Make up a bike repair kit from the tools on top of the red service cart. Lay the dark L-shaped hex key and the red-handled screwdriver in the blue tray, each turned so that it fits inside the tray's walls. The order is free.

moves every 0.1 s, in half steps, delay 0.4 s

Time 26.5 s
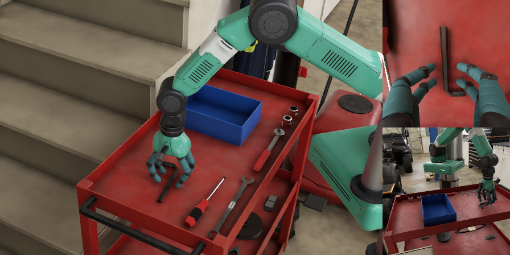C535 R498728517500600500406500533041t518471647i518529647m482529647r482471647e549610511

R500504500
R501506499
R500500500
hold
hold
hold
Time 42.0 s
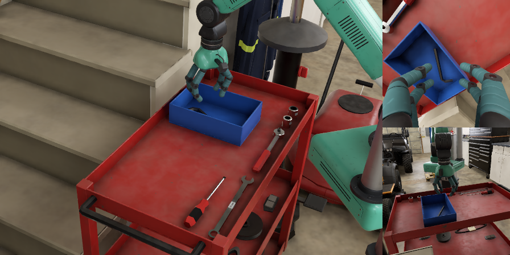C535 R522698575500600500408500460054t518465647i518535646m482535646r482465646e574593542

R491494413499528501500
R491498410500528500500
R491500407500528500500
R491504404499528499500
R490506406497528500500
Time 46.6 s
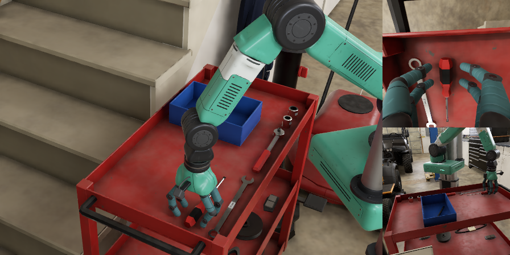C535 R513727483500600500413500549054t518465647i518535646m482535646r482465646e555602489

R500504500
hold
hold
hold
Rt500505500i500495500m500495500r500505500
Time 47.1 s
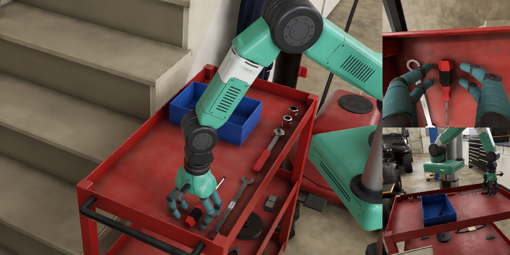C535 R513729483500600500413500549054t518465647i518535646m482535646r482465646e554603489

hold
Rt500505500
Rt500505500i500495500m500495500r500505500
Rt500505500i500495500m500495500r500505500
Rt500505500m500495500r500505500
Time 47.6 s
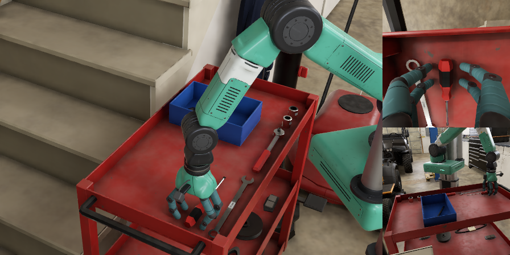C535 R513729483500600500413500549050t518467647i518533646m482533646r482467646e554603489

Rt500505500i500495500m500495500r500505500
Rt500505500i500496500m500495500r500505500
Rt500505500i500496500m500495500r500505500
Rt500505500i500496500m500495500r500505500
Rt500505500i500496500m500495500r500505500
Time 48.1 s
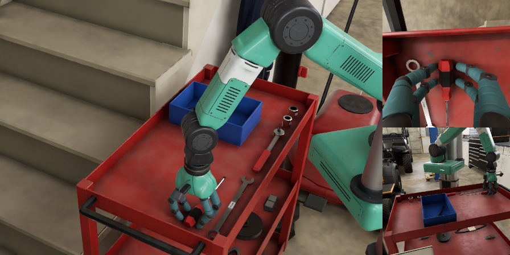C535 R513729483500600500413500549036t518475647i518527646m482526646r482474646e554603489

Rt500505500i500496500m500495500r500505500
Rt500503499i500495499m500495499r500505499
Rt500510496i500485495m500485495r500515495
Rt500516492i500475489m500476489r500524489
Rt500518492i500474489m500474488r500526488
hold
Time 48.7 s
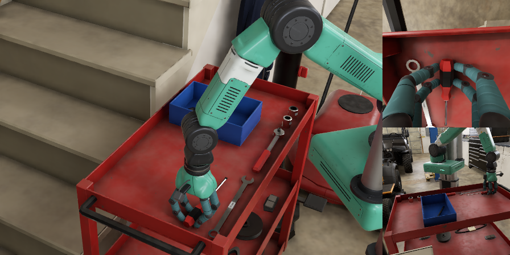C535 R513729483500600500413500549025t518481647i518522647m482521647r482480647e554603489

Rt500509497i500488495m500486494r500514494
Ri500489496
Rt500495504i500506506m500505505r500494505
Rt500496504r500496505
Rt500498503i500504504m500508504r500492504
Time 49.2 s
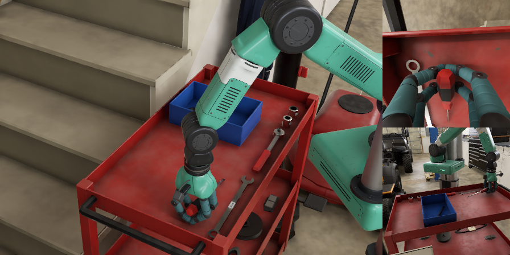C535 R513729483500600500413500549000t518494642i518505640m482506641r482495641e554603489

R500500500t500502502i500499502m500506502
Rt500491501i500509501m500509501r500491501
Rt500479500i500520500m500520500r500483500
Rt500479499
Rt500488499i500514499m500511499r500488499
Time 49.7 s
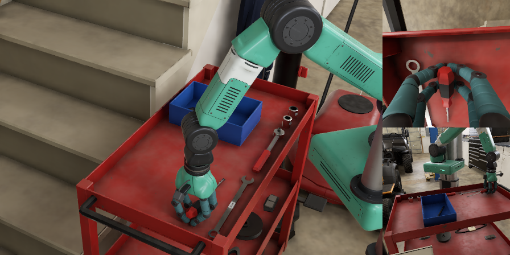C535 R513729483500600500413500549004t518490646i518510646m482511646r482490646e554603489

Ri500506500m500503500
Ri500502500m500499500r500498500
hold
hold
hold
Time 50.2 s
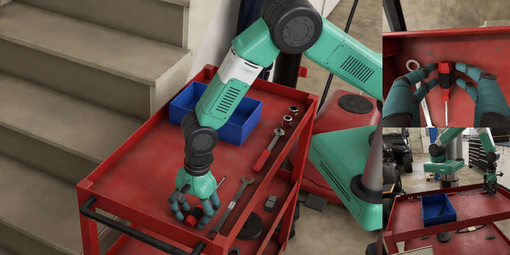C535 R513729483500600500413500549041t518471646i518528646m482530647r482472647e554603489

hold
hold
hold
hold
hold
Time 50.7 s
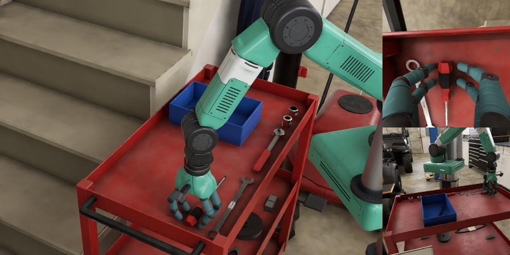C535 R513729483500600500413500549043t518470646i518530646m482530647r482470646e554603489

hold
hold
hold
hold
R504498501t500504500i500495500m500495500r500505500
R506494503
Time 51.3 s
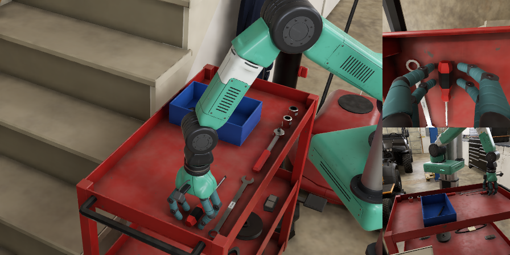C535 R513729483500600500413500549043t518470646i518530646m482530647r482470646e554603489

Rt500504500m500495500r500505500
Rt500504500i500495500m500495500r500505500
Rt500504500i500495500m500495500r500505500
R501500499t500504500m500495500r500505500
Rt500504500i500495500m500495500r500505500
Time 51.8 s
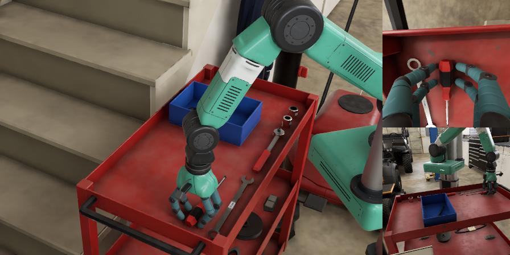C535 R514728483500600500413500549036t518474646i518526646m482526647r482474646e554603489

Rt500504500i500495500m500499500r500505500
Rt500499500i500499500r500501500
Rt500503499i500495498m500493498r500506498
Rt500506498i500490496m500488496r500510496
Rt500509497i500488495m500486495r500513495
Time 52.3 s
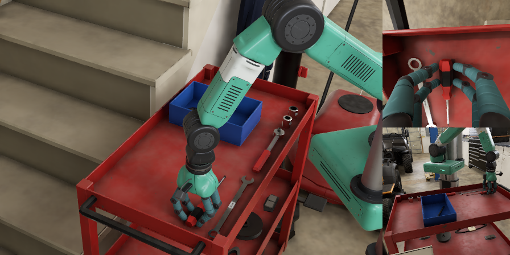C535 R514728483500600500413500549026t518479646i518521647m482521647r482479647e554602489

Ri500489496
hold
hold
hold
hold
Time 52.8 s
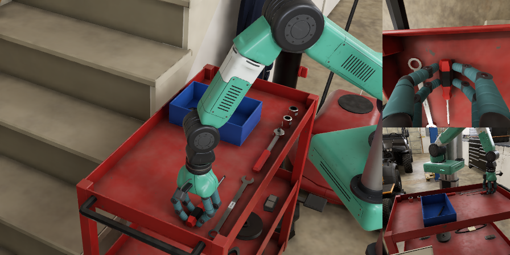C535 R514728483500600500413500549023t518480646i518519646m482520646r482481646e554602489

hold
hold
R500498500t500510496i500486495m500484494r500515494
R500494500i500485495r500516494
R499490501
R500486503m500483494
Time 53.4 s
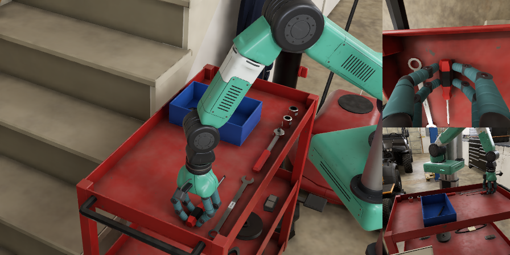C535 R514728483500600500413500549023t518480646i518519646m482520646r482481646e554602489

R500482503
R501478501
R500476500
R500478500
R500484500
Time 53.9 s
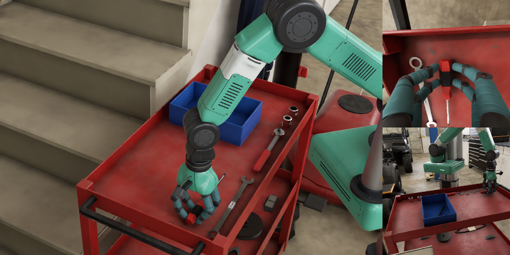C535 R514726483500600500413500549023t518480646i518519646m482519646r482481646e555601489

R500494500
hold
hold
hold
R501492501
